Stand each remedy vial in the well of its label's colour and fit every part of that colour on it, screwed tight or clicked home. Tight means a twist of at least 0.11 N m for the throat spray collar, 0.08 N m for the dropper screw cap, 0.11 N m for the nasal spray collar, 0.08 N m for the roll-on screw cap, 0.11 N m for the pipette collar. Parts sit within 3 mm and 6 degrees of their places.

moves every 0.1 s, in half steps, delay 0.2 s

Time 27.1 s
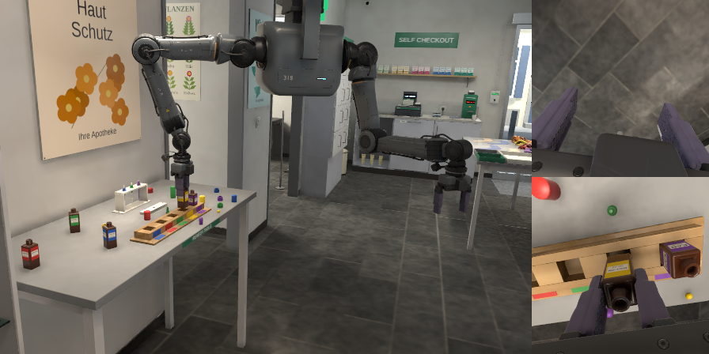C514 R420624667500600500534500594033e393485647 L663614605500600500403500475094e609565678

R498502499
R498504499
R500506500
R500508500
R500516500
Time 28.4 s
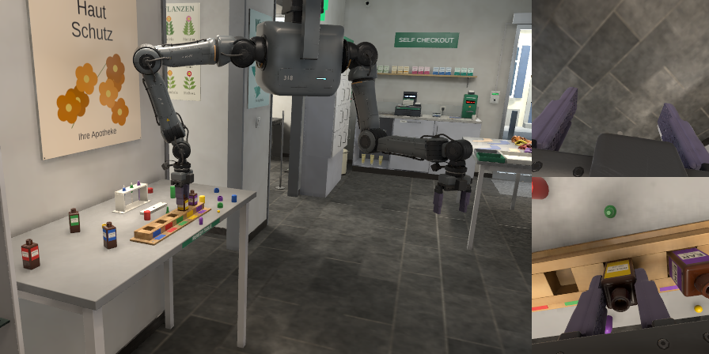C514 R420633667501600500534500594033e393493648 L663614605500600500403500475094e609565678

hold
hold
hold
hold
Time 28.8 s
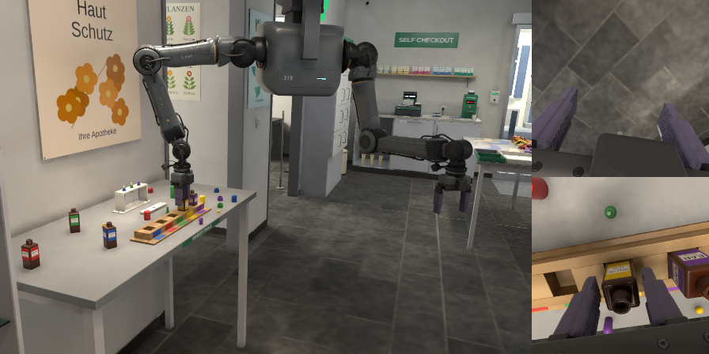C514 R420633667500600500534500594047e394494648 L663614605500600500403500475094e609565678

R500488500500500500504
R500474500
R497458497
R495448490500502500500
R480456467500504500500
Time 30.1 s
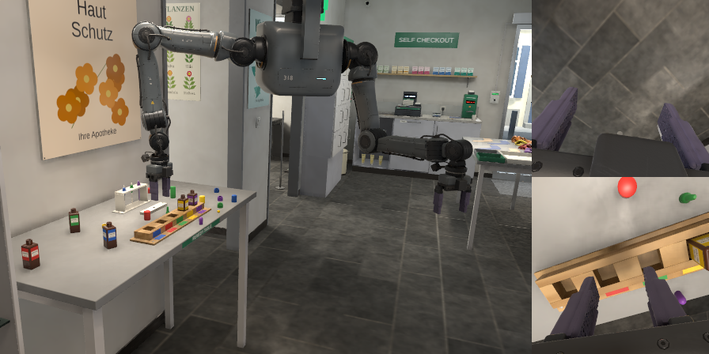C514 R402620637500600500550500587051e394475645 L663614605500600500403500475094e609565678

R447498408502518501500
R447496408500518500500
R447496408499518502500
R447498410499518502500
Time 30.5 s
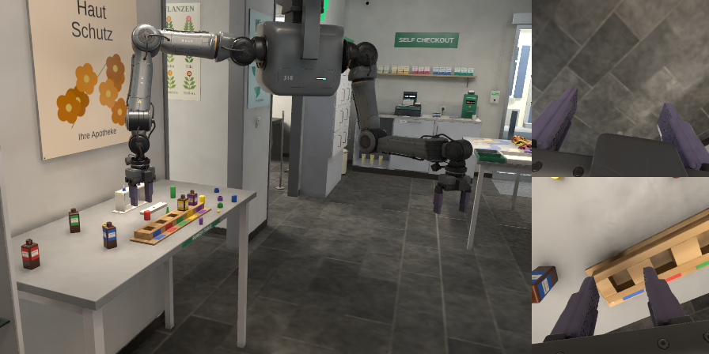C514 R389619614501600500563500578051e394480644 L663614605500600500403500475094e610565678

R447498408500516500500
R452502415500512500500
R458506428499508502500
R473512455
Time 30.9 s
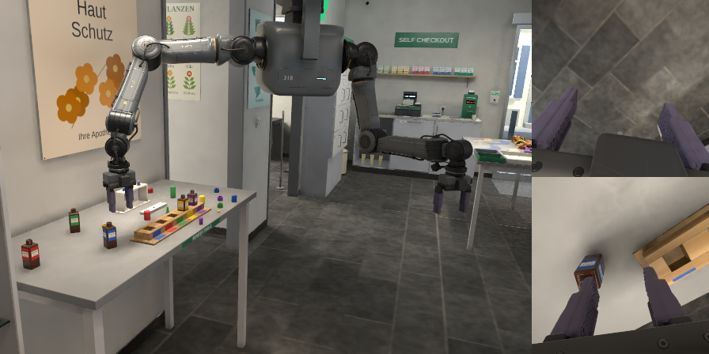C514 R379618596500600500571500570051e395489642 L663614605500600500403500475094e610565678

R486514477
R494510492
R497504495500500500500
hold
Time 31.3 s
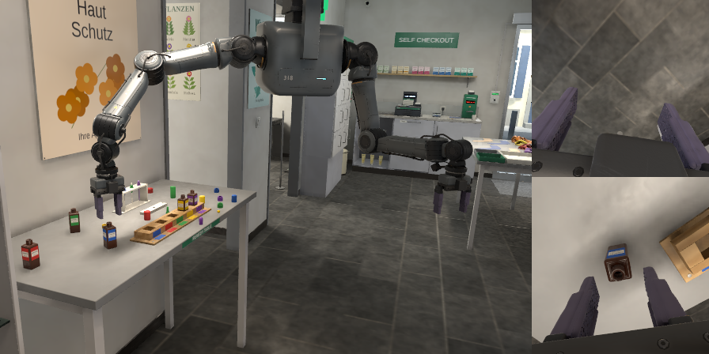C514 R374621588500600500573500568051e398501639 L663614605500600500403500475094e610565678

hold
R499506502
R499516502
R500534500
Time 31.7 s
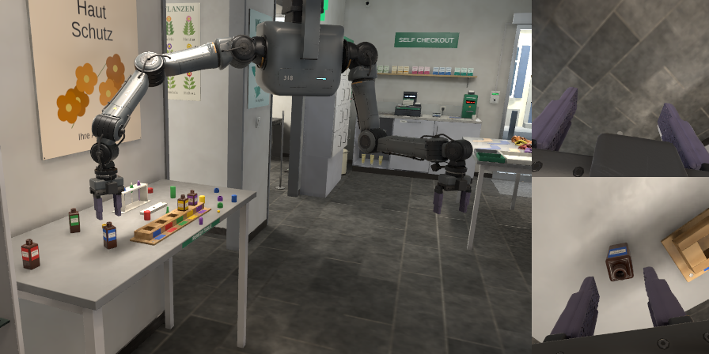C514 R374621587500600500573500568051e398502638 L663614605500600500403500475094e609565678

R500546500
R500546500
R498540499e519532485
R499528498
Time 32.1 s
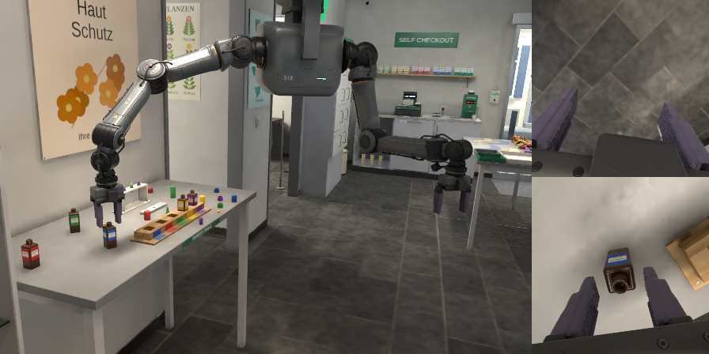C514 R373629588500600500573500568051e401508636 L663614605500600500403500475094e609565678

R501514498
R499506502
hold
hold
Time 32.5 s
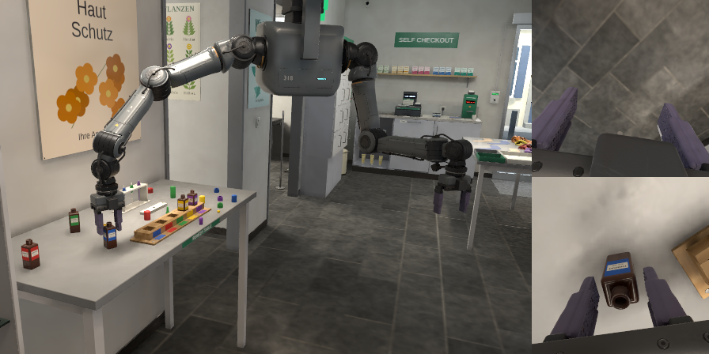C514 R373634588500600500573500568051e404514634 L663614605500600500403500475094e610565678

R500500500500500500460
R500500500500500500460
R500500500500500500460
R501500498500500500460
R500500500500500500466
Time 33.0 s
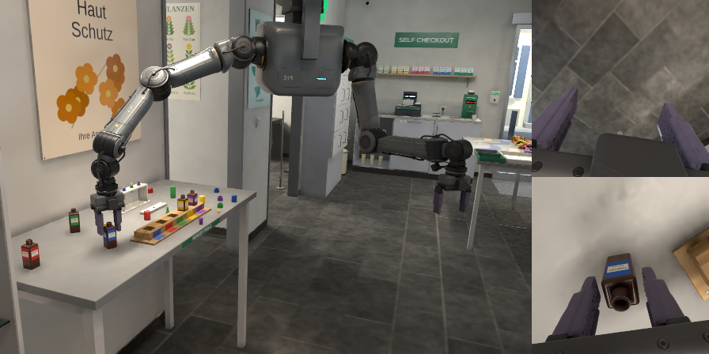C514 R373635588500600500573500568041e404514634 L663614605500600500403500475094e609565678

hold
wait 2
R503490503
R510480509500496500500
R523470521500488500500
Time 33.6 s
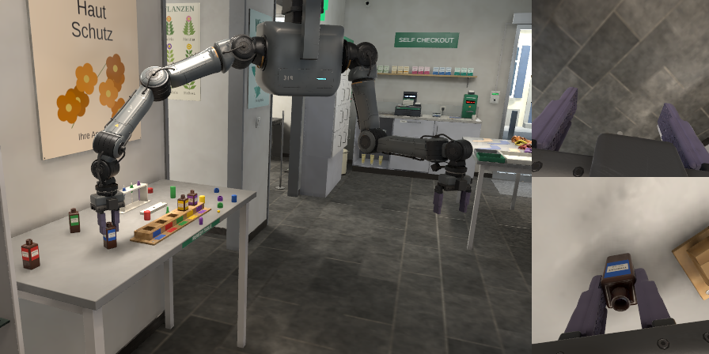C514 R373635588500600500573500568033e404514634 L663614605500600500403500475094e609565678

R538462536500480500500
R549460545500472500500
R556464552500468500500
R559472555501466498500
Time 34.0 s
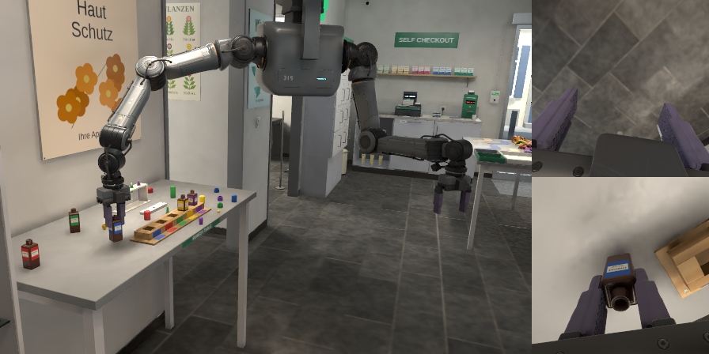C514 R378629592500600500567500574033e398503639 L663614605500600500403500475094e609565678

R561480557501466498500
R559488555501470498500
R553496548501476498500
R534504533500484500500
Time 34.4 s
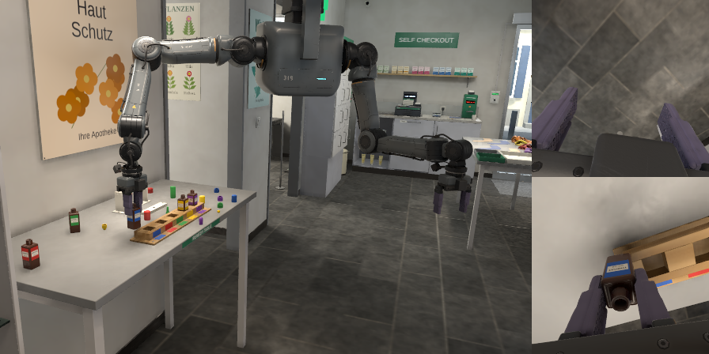C514 R393622606500600500543500590033e394486643 L663614605500600500403500475094e609565678

R518510516
R507510506
R501504502
hold
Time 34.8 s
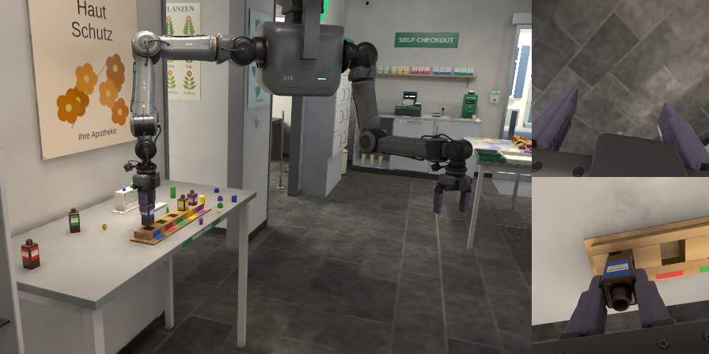C514 R400623612500600500535500594033e394485643 L663614605500600500403500475094e609565678

hold
R500500500
R500502500
R500506500
R500510500
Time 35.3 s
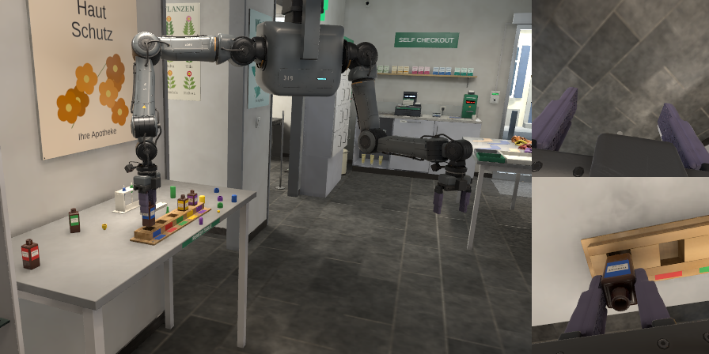C514 R400623612500600500535500594033e394485643 L663614605500600500403500475094e609565678

R500518500
R500524500
R500528500
R498528499
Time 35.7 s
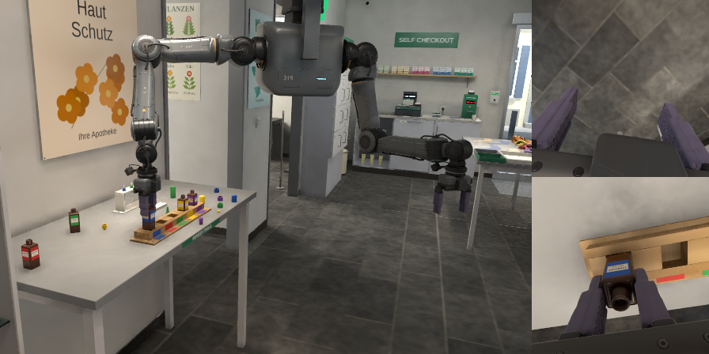C514 R400628612500600500535500594033e394489643 L663614605500600500403500475094e609565678

R500522500
R500514500500500500514
R500508500
hold
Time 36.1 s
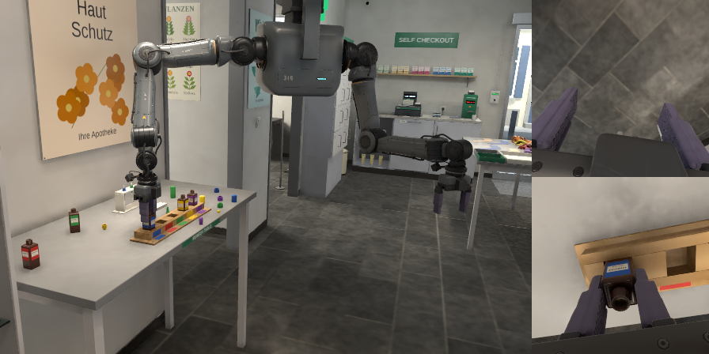C514 R400632612500600500535500594033e395493643 L663614605500600500403500475094e609565678

hold
hold
hold
hold
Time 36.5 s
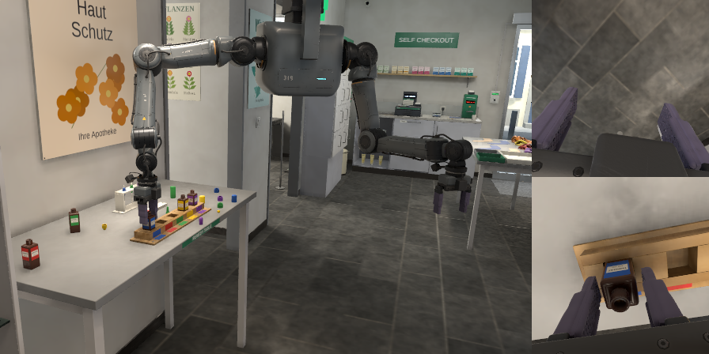C514 R400633612500600500535500594047e395495643 L663614605500600500403500475094e609565678

hold
R500488500500500500505
R498474499
R491456495
R486440490501504498500
R468432474498514493500
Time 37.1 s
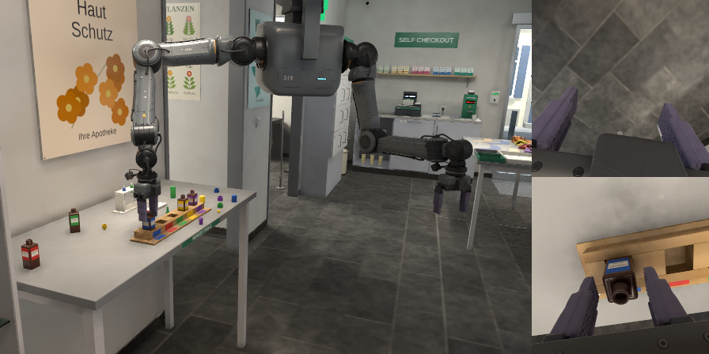C514 R399629612500600500535500594052e395492643 L663614605500600500403500475094e610565678

R451432459495524488500
R443432452490536483500
R440434447487546480500
R438436447483550479500
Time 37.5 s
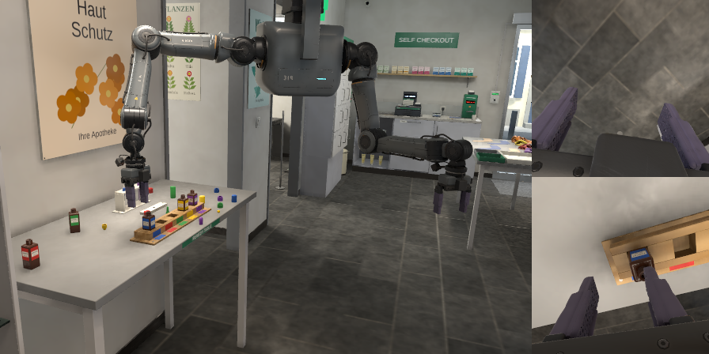C514 R391614605506600497547500588052e394480644 L663614605500600500403500475094e609565678

R439436445481550480500
R436436446480550482500
R435436444478550483500
R435436444477550485500
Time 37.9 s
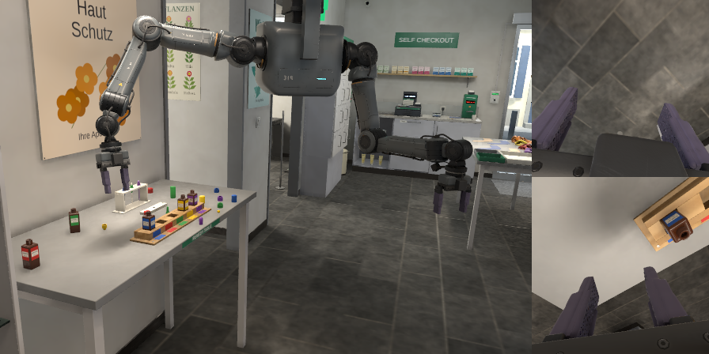C514 R376598592517596477580500560052e394470647 L663614605500600500403500475094e609565678

R434436446474550488500
R431434445473550492500
R429434444473550494500
R431434445474550497500
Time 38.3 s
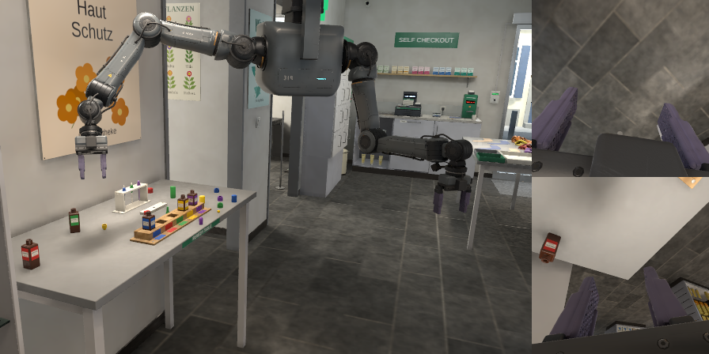C514 R361583580512588454597500526052e394468652 L663614605500600500403500475094e609565678

R428434446473550499500
R426434447475548501500
R429436450477542502500
R438444455484530504500
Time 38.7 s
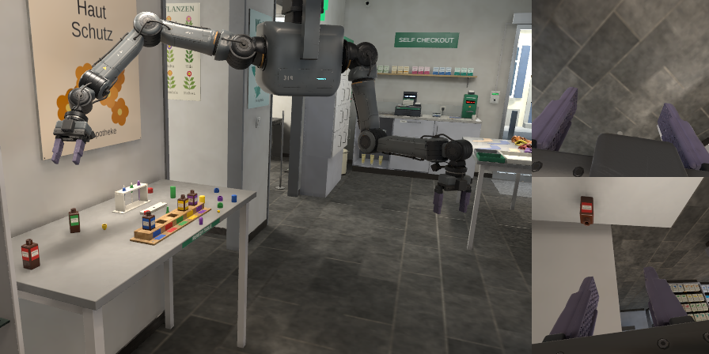C514 R345569568492577436599500488052e393467655 L663614605500600500403500475094e609565678

R448458462491516504500
R465478475496508501500
R481496486
R491504493
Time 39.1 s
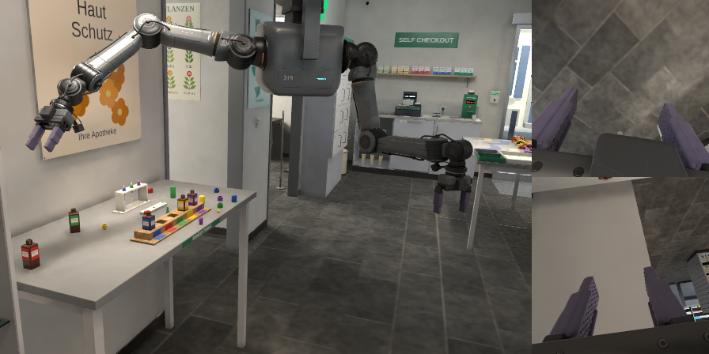C514 R334560560481571432596500474052e393469654 L663614605500600500403500475094e609565678

hold
hold
hold
R500502500 L500502500
R500508500e499510502 L500510500e500508500
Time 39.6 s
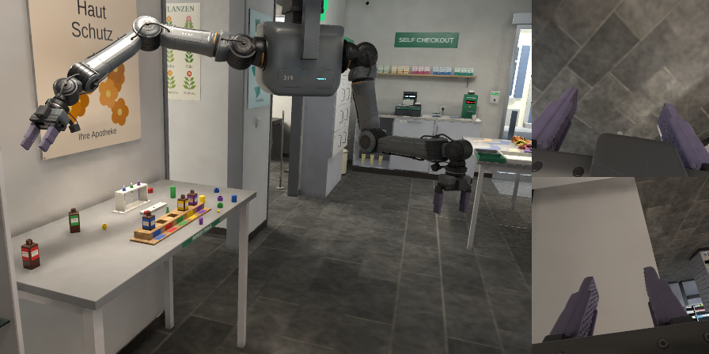C514 R332560559481571432596500473052e393471653 L663614605500600500403500475094e610565678

R502520501e499520504 L500520500e500518500
R502530501e499530502 L500528500e500530500
R500536500e500536500 L500534500e500538500
R500542500e500542500 L500542500e500542500
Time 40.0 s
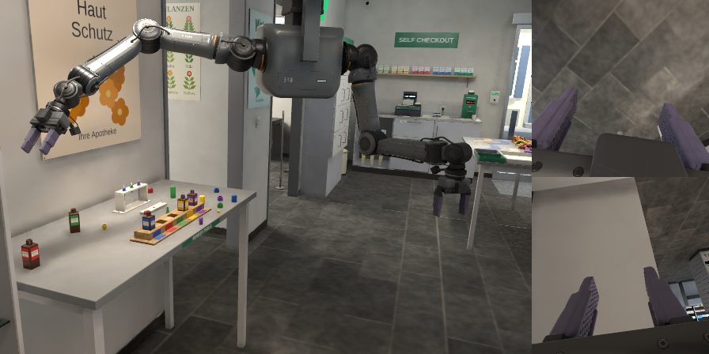C514 R332563559481571432596500473052e393473653 L663617605500600500403500475094e609567678

R500550500e501546498 L500550500e500542500
R500552500e499548496 L500552500e500542500
R500546500e500544500 L500546500e500542500
R500540500e499540502 L500540500e500542500
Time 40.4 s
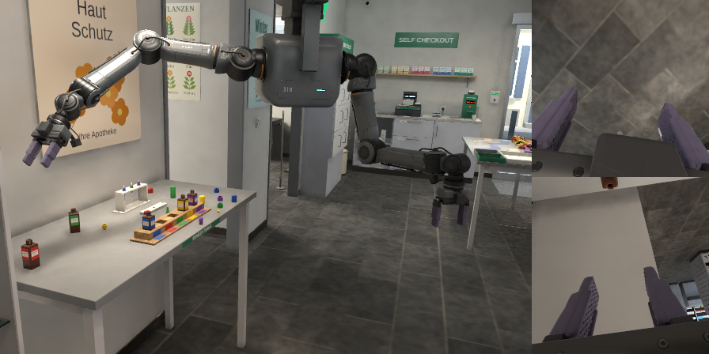C514 R332575559481571432596500473052e393485653 L663629605500600500403500475094e609578678

R500540500e500540500 L500540500e500542500
R500540500e500540500 L500542500e500542500
R500542500e500542500 L500542500e500542500
R500542500e500542500 L500542500e500542500
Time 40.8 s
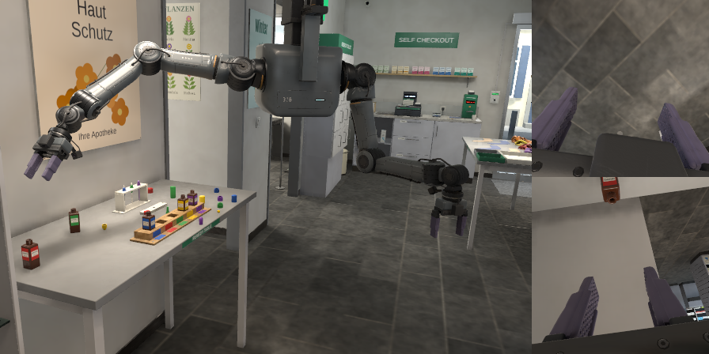C514 R332583559481571432596500473052e393492653 L663637605500600500403500475094e609585678

R500540500e500540500 L500540500e500542500
R500540500e500542500 L500540500e500542500
R500542500e500542500 L500542500e500542500
R500544500e500544500 L500544500e500542500
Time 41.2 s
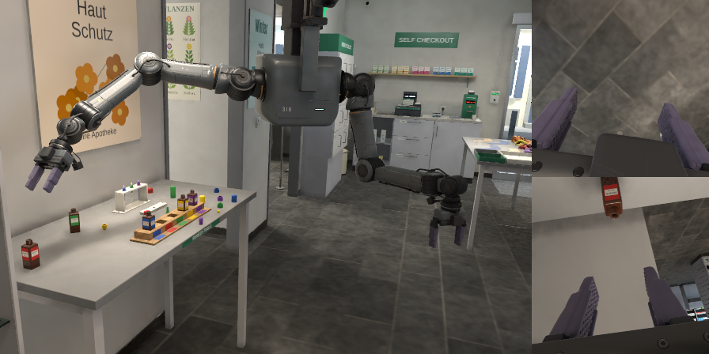C514 R332592559481571432596500473052e393502653 L663646605500600500403500475094e609594678

R500542500e500542500 L500542500e500542500
R500540500e500542500 L500540500e500542500
R500540500e499540502 L500540500e500542500
R500542500e500542500 L500542500e500542500
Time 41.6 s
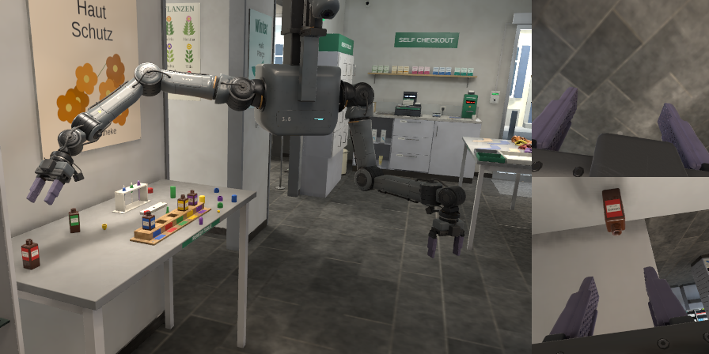C514 R332602559481571432596500473052e393511653 L663656605500600500403500475094e609603678

R500542500e500542500 L500540500e500542500
R500540500e500542500 L500540500e500542500
R500540500e500540500 L500542500e500542500
R500540500e500540500 L500542500e500542500
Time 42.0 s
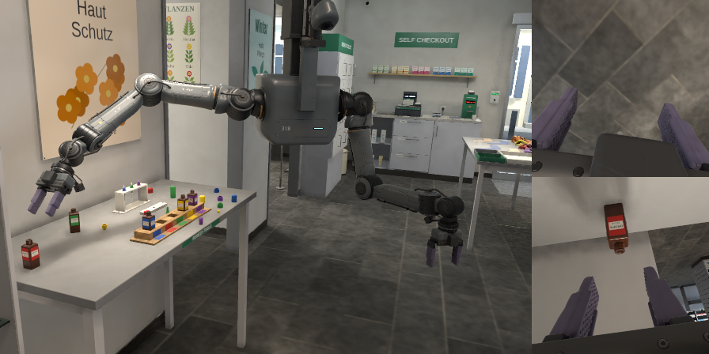C514 R332611559481571432596500473052e393520653 L663665605500600500403500475094e609613678

R500536500e499538502 L500534500e500542500
R500526500e501532504 L500526500e500538500
R500516500e499520502 L500516500e500524500
L500508500
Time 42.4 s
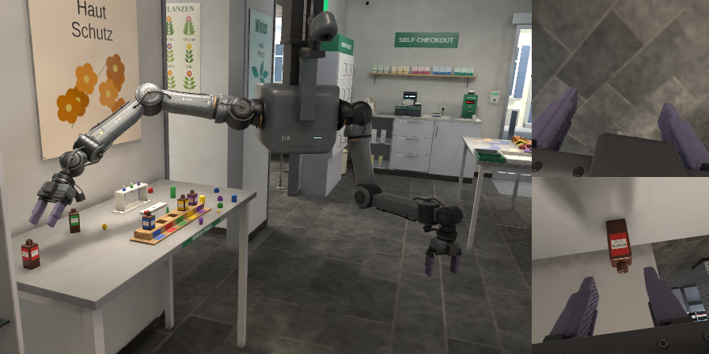C514 R332620559481571432596500473052e393531653 L663674605500600500403500475094e609624678

hold
L500502500
R500504500
hold
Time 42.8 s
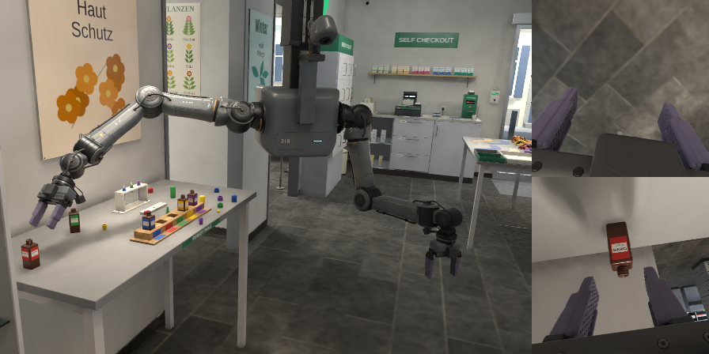C514 R332620559481571432596500473052e393531653 L663675605500600500403500475094e609625678

hold
R502506492500504500500
R503516484500508500500
R497534468500510500500
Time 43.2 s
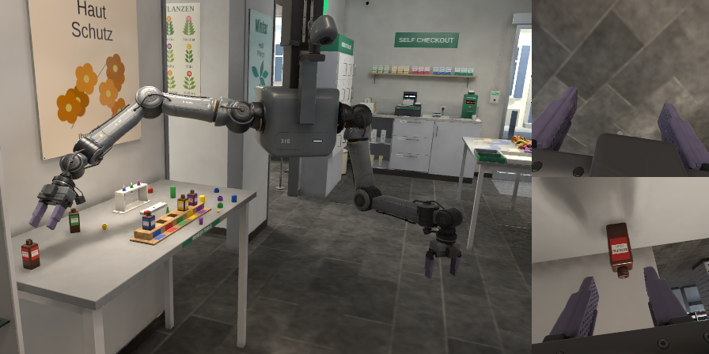C514 R332621559481571432596500472052e393532653 L663675605500600500403500475094e609625678

R488544455499510502500
R487550452500508500500
R485544458500504500500
R487532471
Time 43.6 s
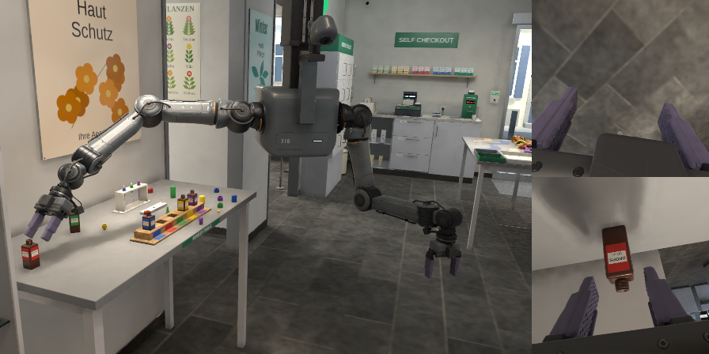C514 R331630550476571434594500465052e394543645 L663675605500600500403500475094e609625678

R492518483
R496508493
hold
hold
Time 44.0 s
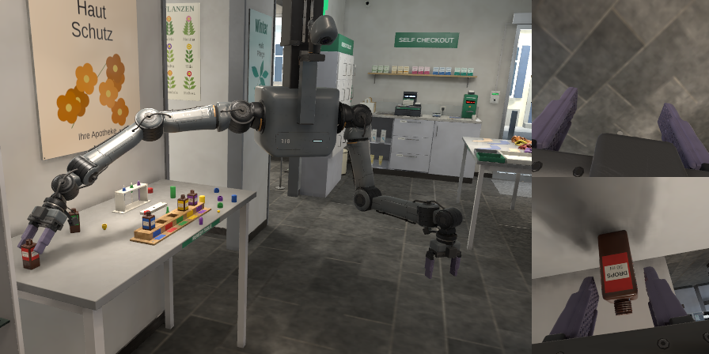C514 R329634545475571434594500465052e396551640 L663675605500600500403500475094e609625678

R500500500500500500460
R500500500500500500460
R500500500500500500460
hold
R500500500500500500460
hold
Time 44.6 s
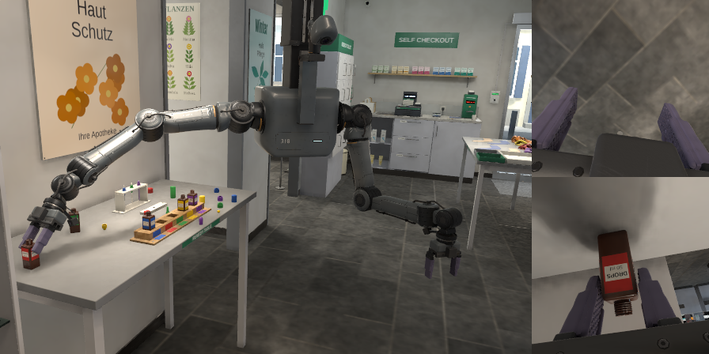C514 R329634545475571434594500465034e396551640 L663675605500600500403500475094e609625678

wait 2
R500498500 L500498500
R500492500e500492500 L500492500e500492500
R500482500e500482500 L500482500e500482500
R500472500e500472500 L501474498e500472500
R500464500e500464500 L498466499e500464500
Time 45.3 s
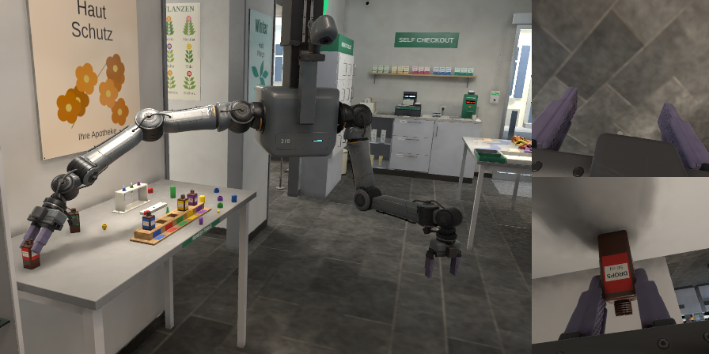C514 R329634545475571434594500465034e396550640 L663674606500600500403500475094e609625678

R500454500e499456502 L500456500e500458500
R500448500e499452504 L500450500e500458500
R500448500e499452504 L500450500e501460498
R498454499e499456502 L500456500e500460500
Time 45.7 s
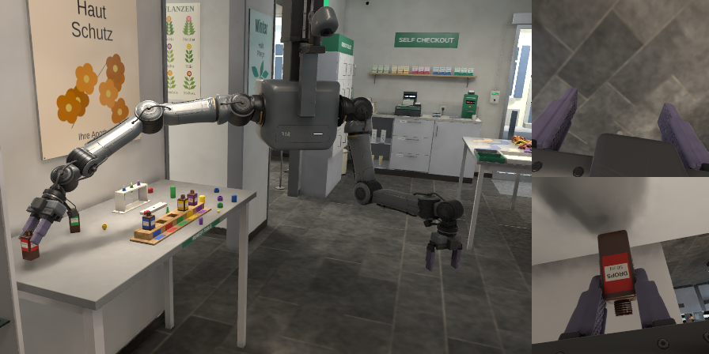C514 R329626545475571434594500465034e396542640 L663666606500600500403500475094e609617678

R498460499e500460500 L500460500e500460500
R500464500e501462498 L500464500e500460500
R500462500e500460500 L500462500e500460500
R500458500e499458502 L498458499e500460500
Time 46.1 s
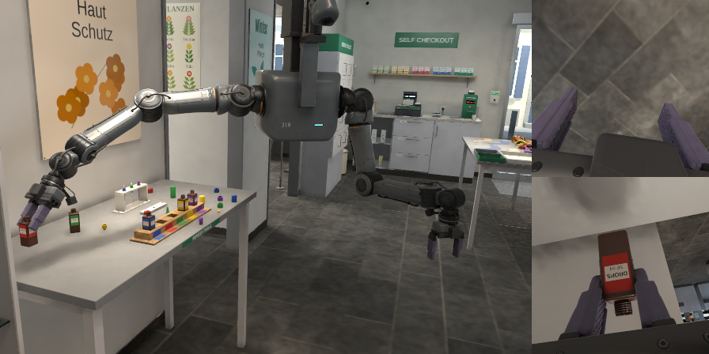C514 R329615545475571434594500465034e395533640 L663656605500600500403500475094e610608678

R500458500e499458502 L498460499e500460500
R500462500e500460500 L500464500e500460500
R500460500e500460500 L500460500e500460500
R500460500e500460500 L500460500e500460500
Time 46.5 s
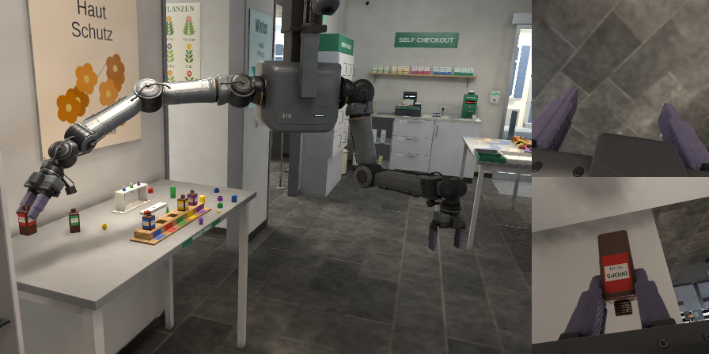C514 R329607545475571434594500465034e395524640 L663647605500600500403500475094e609599678

R498458499e500460500 L500460500e500460500
R500462500e500462500 L500462500e500460500
R500460500e500460500 L500460500e500460500
R500460500e500460500 L500460500e500460500
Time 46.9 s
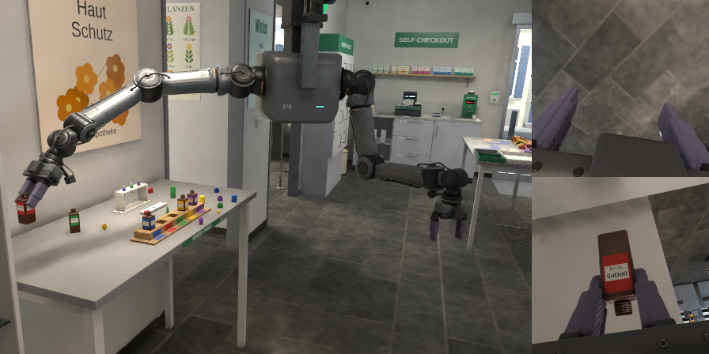C514 R329597545475571434594500465034e395513640 L663637606500600500403500475094e609588678

R498458499e500460500 L500462500e500460500
R500458500e500458500 L498460499e500460500
R500460500e500458500 L498460499e500458500
R500460500e500458500 L500460500e500458500
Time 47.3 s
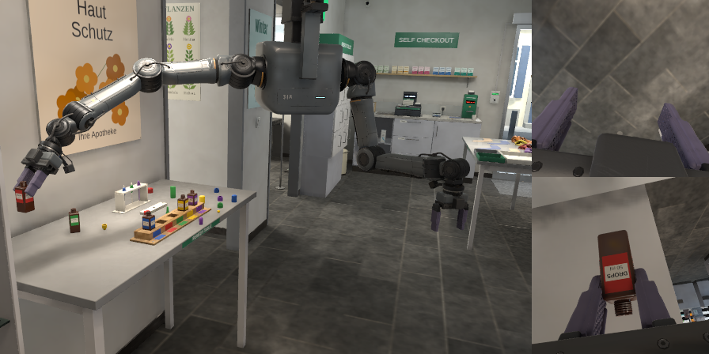C514 R329589545475571434594500465034e395506640 L663629606500600500403500475094e609581678

R500460500e500458500 L500460500e500458500
R500460500e500460500 L501460498e500458500
R500464500e501464498 L501466498e500460500
R500474500e501472496 L500476500e500466500
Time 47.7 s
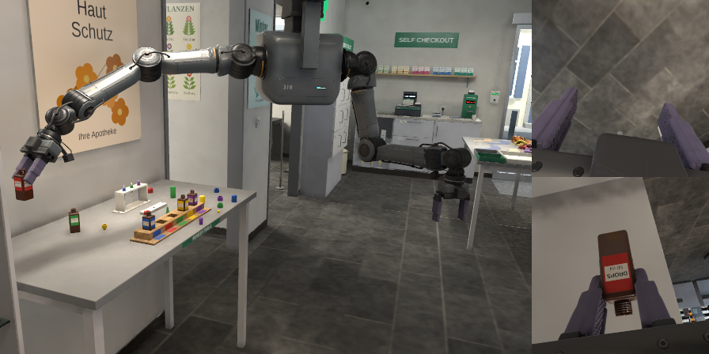C514 R329579545475571434594500465034e395495640 L663619606500600500403500475094e609570678

R500484500e501484498 L499486502e500478500
hold
L500498500
hold
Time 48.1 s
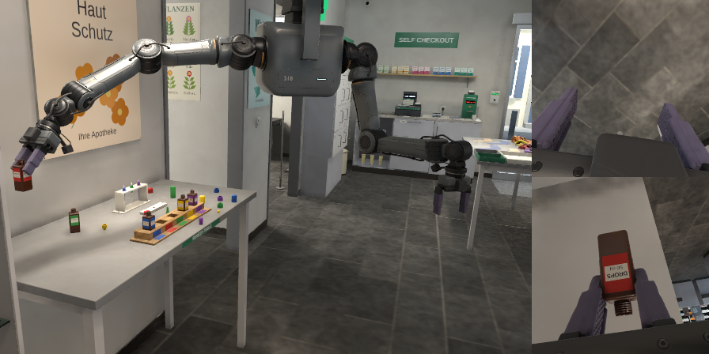C514 R329574545475571434594500465034e396491640 L663615605500600500403500475094e609565678

hold
hold
R508502509
R517506520500498500500
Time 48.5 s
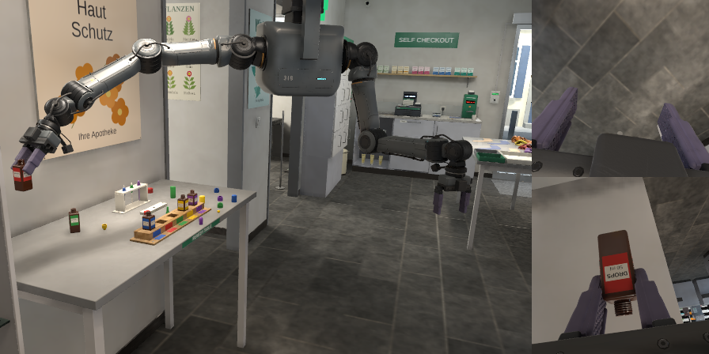C514 R329574545475571434594500465034e396491640 L663614605500600500403500475094e609565678

R533516539500492500500
R549524554500486500500
R564530566500476500500
R573532573500464500500
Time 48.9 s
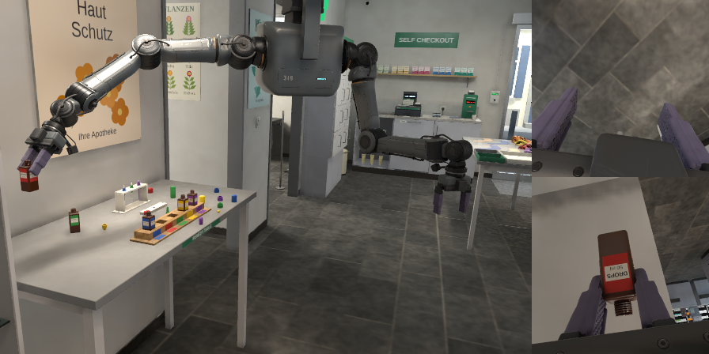C514 R333576550477571433595500468034e394486643 L663614605500600500403500475094e609565678

R576534576500454500500
R577534578501450498500
R577534578501448498500
R577534578498448499500
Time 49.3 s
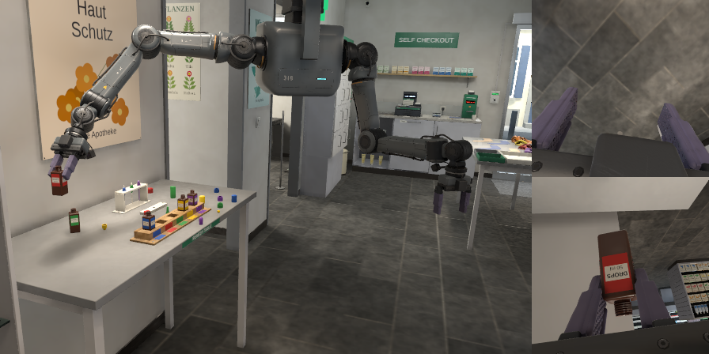C514 R348583565494571430600501492034e393478648 L663614605500600500403500475094e609565678

R579536579498448499500
R579536579500448500500
R577536580500448500500
R576536582500450500500
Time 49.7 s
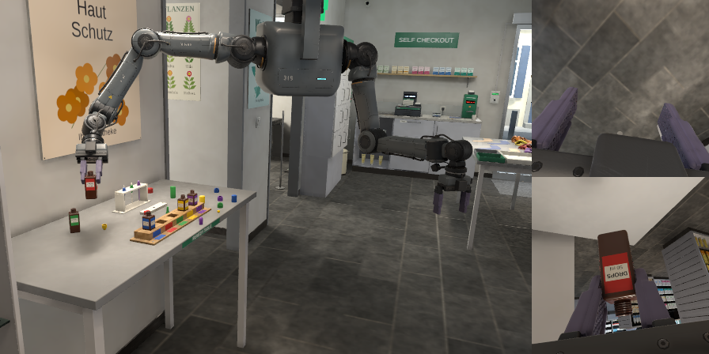C514 R368592585524571433594500534034e393482648 L663614605500600500403500475094e609565678

R576536582500450500500
R576536582500448500500
R576536584500448500500
R574538584501450498500
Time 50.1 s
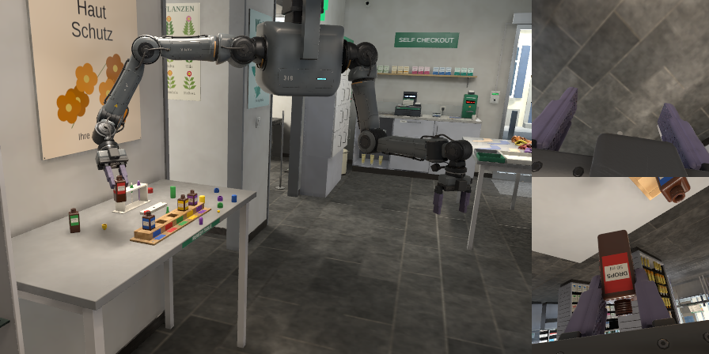C514 R384600603546571447575501566034e393486648 L663614605500600500403500475094e609565678

R569548578501452498500
R562558572500458500500
R550564558502470501500
R535564543502482501500
